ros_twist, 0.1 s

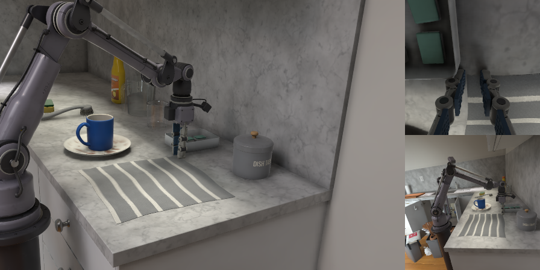R 498 130 20, 0 1 -100, -6 -100 -1, 21. Camera -125 -877 452, 55 78 -30, 83 -56 6

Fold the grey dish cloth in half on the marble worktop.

twist: {linear: {x: -0.001, y: -0.009, z: 0.003}, angular: {x: -0.02, y: 0.01, z: 0.00}}
gripper: {position: 0.013}
